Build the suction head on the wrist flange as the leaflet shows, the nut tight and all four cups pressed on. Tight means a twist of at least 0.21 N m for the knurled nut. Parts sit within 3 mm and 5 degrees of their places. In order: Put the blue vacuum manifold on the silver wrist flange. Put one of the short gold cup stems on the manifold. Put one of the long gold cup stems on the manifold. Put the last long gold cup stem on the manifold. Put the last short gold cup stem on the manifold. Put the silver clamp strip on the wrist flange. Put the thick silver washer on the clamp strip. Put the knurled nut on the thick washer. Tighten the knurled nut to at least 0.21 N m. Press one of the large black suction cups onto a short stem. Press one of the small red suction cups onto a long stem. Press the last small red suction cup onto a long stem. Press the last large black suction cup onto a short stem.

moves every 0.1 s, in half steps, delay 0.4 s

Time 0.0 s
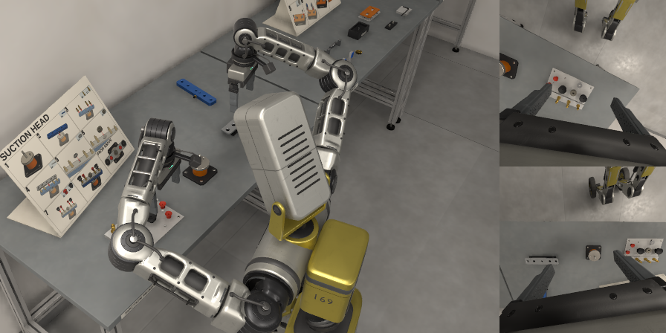C544 R506739567500600500464500407110e572713564 L458762491500600500463500407110e451727422

hold
B500500501
B500500505
B500500511
B500500516
B500500521
B500500527
R498500499 B500500532
L498500499 B500500537
B500500541
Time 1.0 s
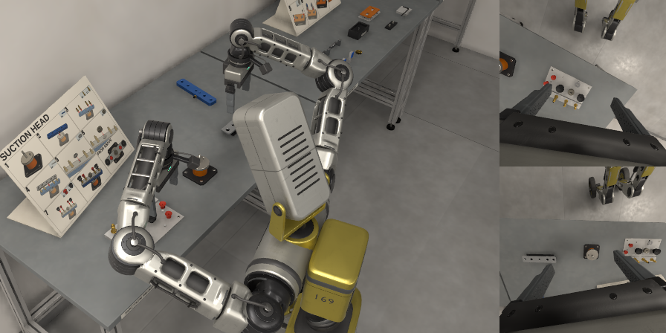C544 R503739566500600500466500406110e569713564 L457762488500600500466500406110e452727419

B500500546
B500500550
L501500498 B500500555
R498500499 B500500559
B500500563
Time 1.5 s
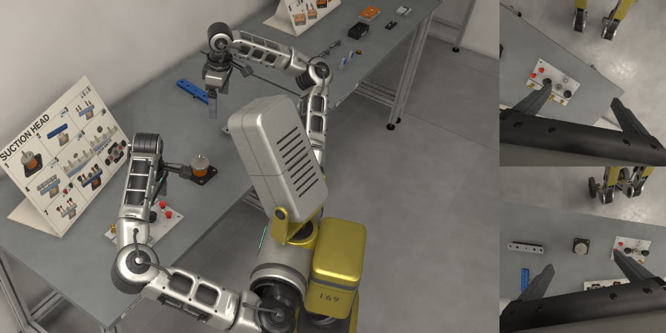C544 R488739559500600500478500402110e554713566 L453762476500600500478500402110e456727407

B500500566
B500500570
B500500573
B500500576
B500500578
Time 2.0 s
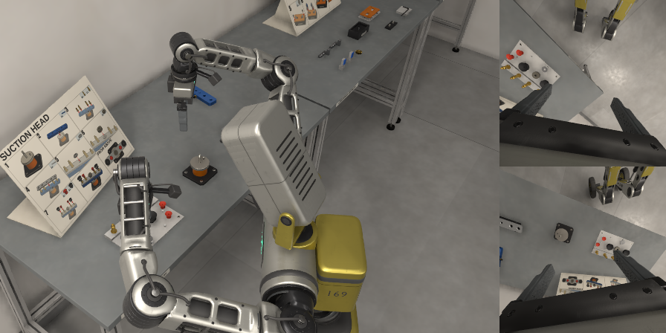C544 R468739546500600500497500400110e528713564 L449762457500600500497500400110e466727388

B500500580
B500500582
L500500497 B500500584
B500500585
B500500586
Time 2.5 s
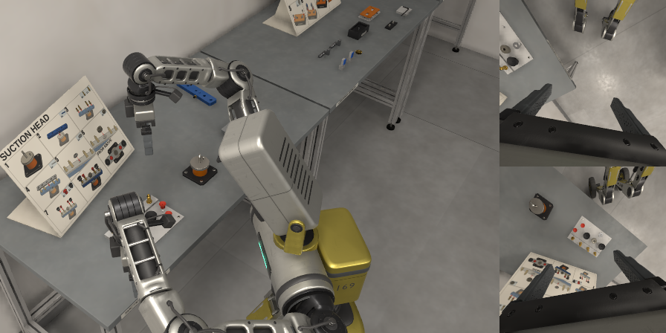C544 R442739517500600500527500404110e497713554 L450762427500600500527500404110e486727367

B500500587
B500500587
B500500587
B500500586
B500500585
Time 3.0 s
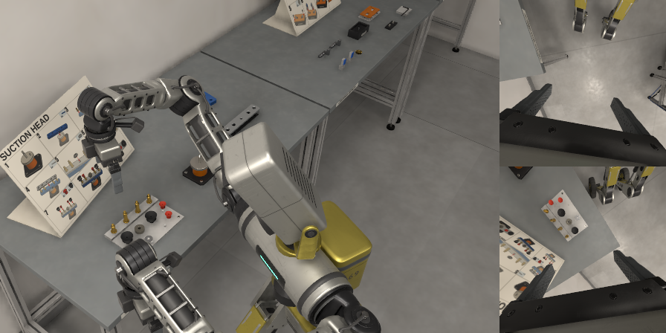C544 R426739480500600500555500417110e466713532 L461762397500600500555500417110e514728351

B500500584
B500500584
B500500582
B500500580
L499500502 B500500577
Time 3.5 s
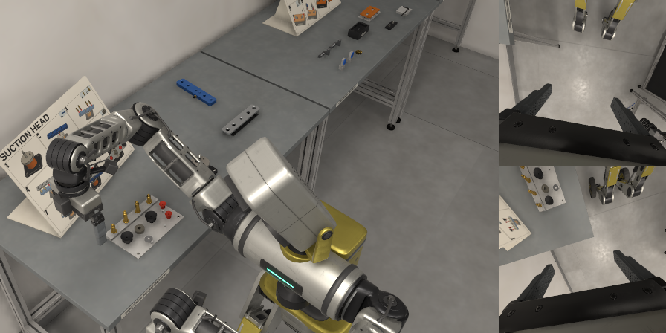C544 R421739443500600500577500437110e443713501 L479762373500600500577500436110e546728345

B500500574
B500500571
B500500569
B500500566
B500500561
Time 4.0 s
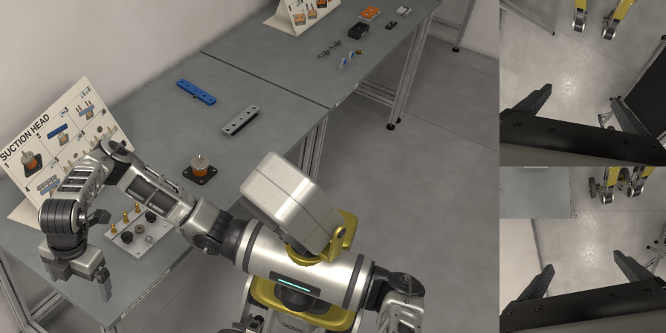C544 R428739404500600500593500463110e431713466 L505762356500600500593500463110e577728349

B500500557
B500500553
B500500549
B500500544
R499500502 B500500540
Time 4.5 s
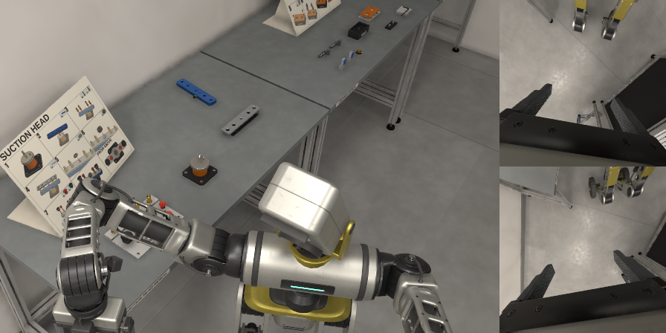C544 R445739372500600500600500490110e430713436 L532763347500600500600500490110e600728359

B500500535
B500500530
L497500500 B500500524
B500500519
B500500514
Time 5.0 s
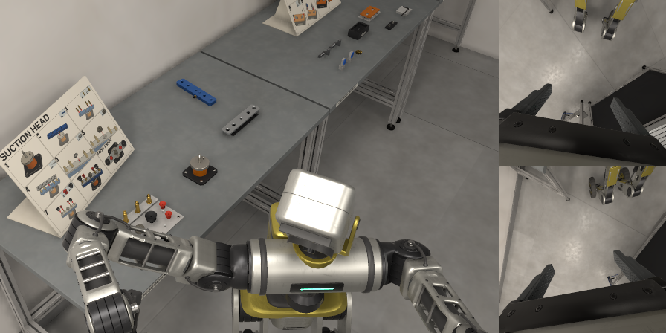C544 R460739354500600500600500508110e434713415 L550763345500600500600500508110e615728369

R497500500 B500500509
hold
B497500496
B492500488
B485500480
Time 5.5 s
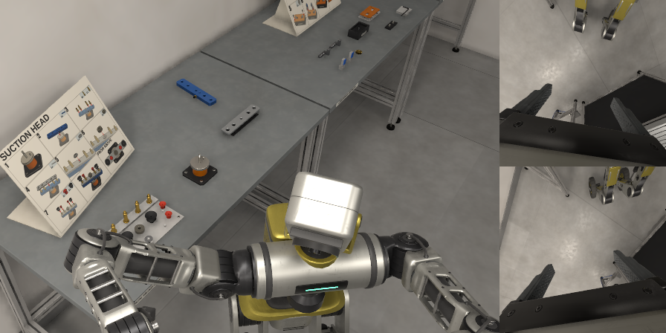C544 R468739347500600500599500517110e437713405 L558763346500600500599500517110e621727375

B479501472
B473501464
R499498504 L499498502 B468501456
B463501449
R498500503 B459502442
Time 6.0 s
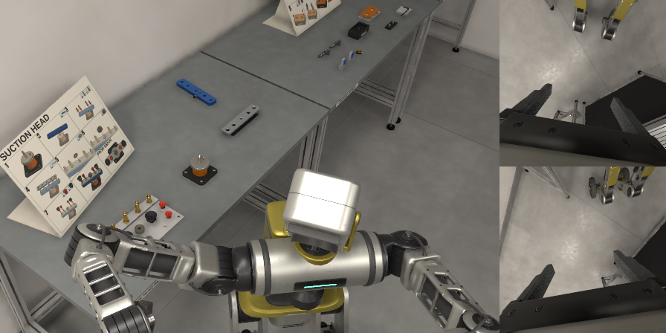C544 R465739352500600500599500514110e435713411 L555763349500600500599500514110e619727376

L499500502 B455503436
B451504431
B447504427
B445504423
B443504420
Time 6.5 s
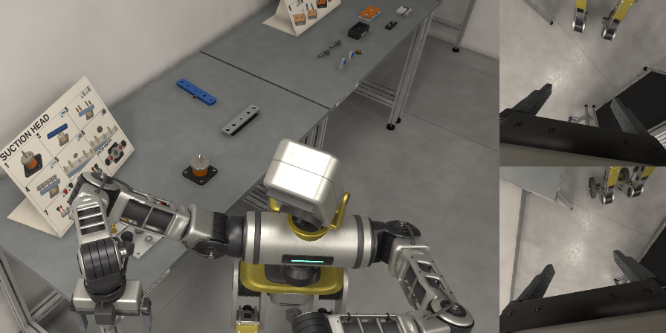C544 R448739387500600500600500497110e429714450 L536762367500600500600500497110e604727383

L500500500 B442504419
B441504418
B441505417
B441505417
B442504419
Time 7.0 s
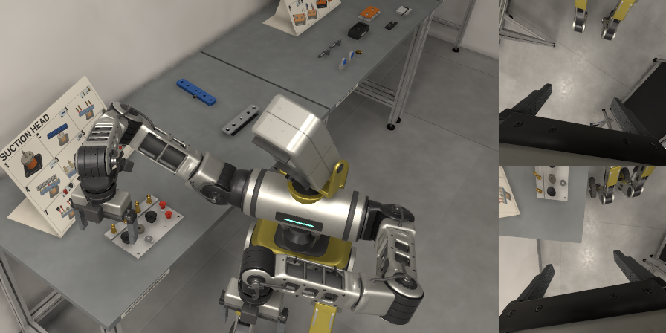C544 R434739446500600500595500470110e434714511 L514762402500600500595500470110e583727399

B443504421
R500500500 B446504424
B449504428
B452503434
B456502439
